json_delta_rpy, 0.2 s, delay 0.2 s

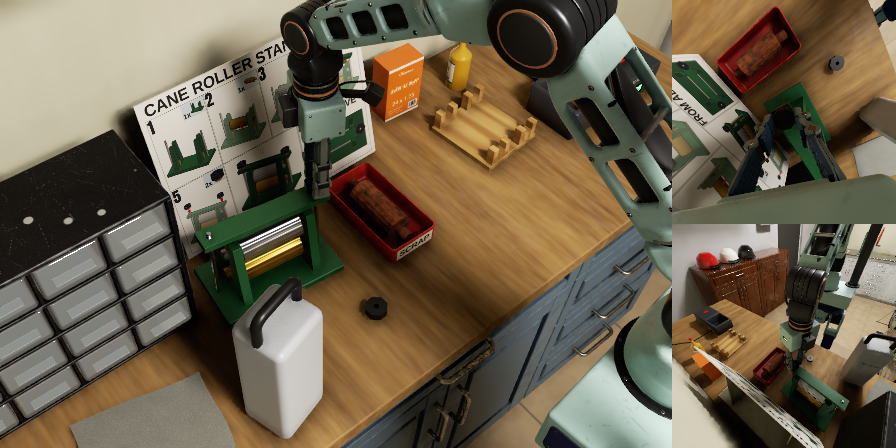R 593 76 1003, 0 0 -100, -90 44 0, 34. Base. Camera -9 615 1876, 45 -44 -77, -68 -73 1

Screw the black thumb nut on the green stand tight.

{"arm": {"rotation": {"roll": 0.0, "pitch": 0.0, "yaw": -0.4}, "grip": 0.00}}
